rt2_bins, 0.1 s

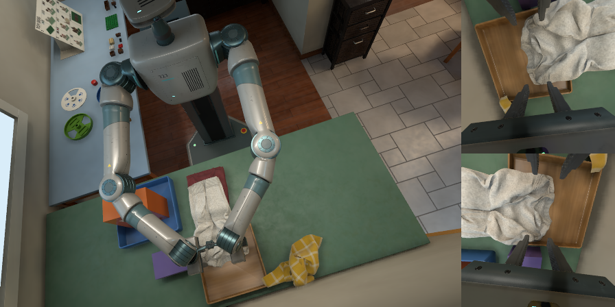R 781 -133 112, 7 0 -100, 100 0 7, 48. L 783 30 112, 7 0 -100, -100 0 -7, 48. Base. Camera 849 158 1244, -40 -5 -91, 23 96 -16

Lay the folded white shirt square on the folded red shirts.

0 121 128 135 128 128 128 145 121 127 135 127 129 128 145 128 128 128
